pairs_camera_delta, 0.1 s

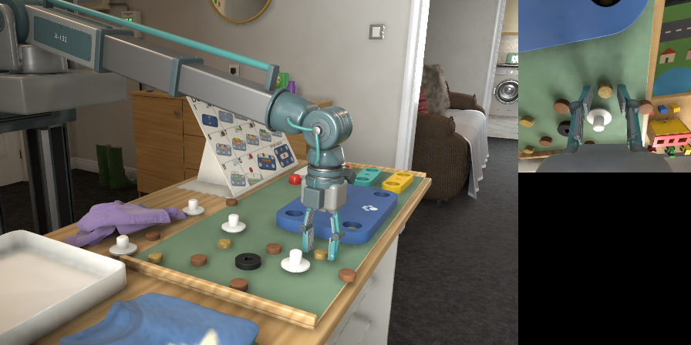R 116 141 846, -2 96 27, 81 17 -57, 42. Camera 389, 1 -96 -27

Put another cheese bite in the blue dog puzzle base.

grip=-19
